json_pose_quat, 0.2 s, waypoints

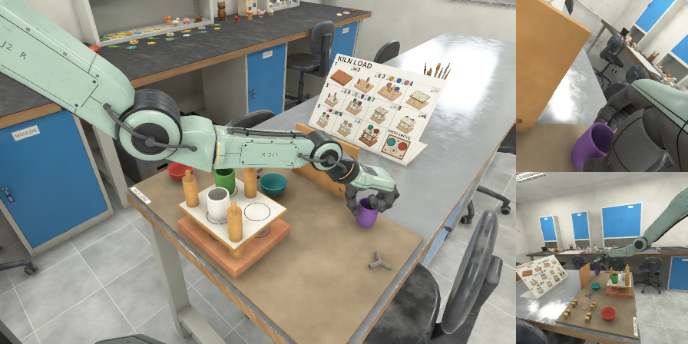R 770 -321 75, 15 -9 -98, 85 -49 18, 45, tips 19 22 149, 31 86 150, 8 85 149, -13 48 77. Base. Camera 155 -606 645, 51 61 -60, 77 -64 0
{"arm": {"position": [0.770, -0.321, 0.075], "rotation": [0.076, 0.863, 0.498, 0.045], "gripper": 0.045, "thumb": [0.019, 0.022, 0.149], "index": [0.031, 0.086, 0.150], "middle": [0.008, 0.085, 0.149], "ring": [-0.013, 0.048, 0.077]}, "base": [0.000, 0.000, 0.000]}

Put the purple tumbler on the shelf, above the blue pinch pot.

{"arm": {"position": [0.765, -0.317, 0.098], "rotation": [0.073, 0.870, 0.487, 0.039], "gripper": 0.030, "thumb": [0.020, 0.032, 0.147], "index": [0.030, 0.079, 0.149], "middle": [0.008, 0.078, 0.148], "ring": [-0.013, 0.048, 0.074]}}
